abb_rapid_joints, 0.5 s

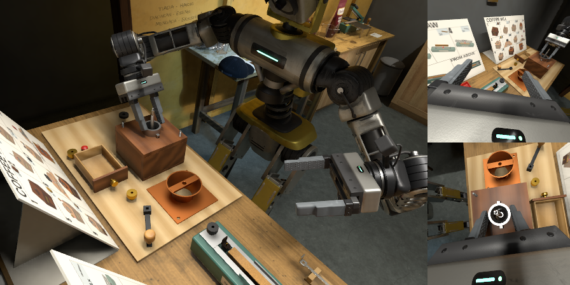R joints 51 43 -41 111 -89 89 -37, 411 -108 133, -1 57 -82, 100 4 1, 47. L joints 3 48 34 118 -78 74 -37, 423 319 262, 67 -69 -28, -74 -67 -11, 110. Torso joints 380. Base. Camera 854 452 643, -63 -49 -61, -70 70 16
T_ROB_R: MoveAbsJ [50.6,43.4,-40.8,111.1,-89.0,88.6,-36.8], vmax, fine, tool0;
T_ROB_R: g_MoveTo 47.2;
T_ROB_L: MoveAbsJ [2.6,47.9,34.2,118.1,-78.2,74.1,-37.4], vmax, fine, tool0;
T_ROB_L: g_MoveTo 110.0;
Set_torso [379.6];
Set_base [0.0,0.0,0.0];

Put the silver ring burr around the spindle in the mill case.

T_ROB_R: MoveAbsJ [49.3,43.6,-41.2,111.0,-89.9,87.6,-37.7], vmax, fine, tool0;
T_ROB_R: g_MoveTo 37.2;
Set_base [-0.1,0.0,0.0];
